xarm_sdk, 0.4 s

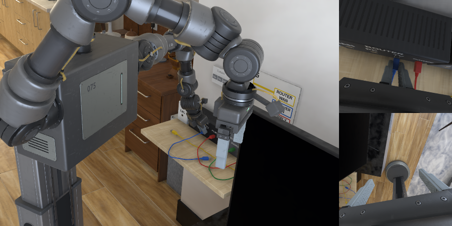R 521 -78 1331, 0 0 -100, 0 -100 0, 110. L 157 777 851, 22 44 -87, 89 -45 0, 14. Base. Camera 700 -789 1781, -38 81 -46, 89 45 6
right.set_servo_cartesian([520.7, -77.6, 1331.4, -180.0, 0.0, 0.0])
right.set_gripper_position(850)
left.set_servo_cartesian([156.9, 777.0, 850.7, 179.9, -29.5, 63.2])
left.set_gripper_position(107)
base.move(0.0, 0.0, 0.0)

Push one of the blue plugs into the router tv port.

right.set_servo_cartesian([521.4, -76.1, 1331.5, -180.0, -0.1, 0.0])
left.set_servo_cartesian([161.6, 786.2, 850.5, 179.9, -30.1, 63.3])
left.set_gripper_position(0)
base.move(0.1, 0.0, 0.0)
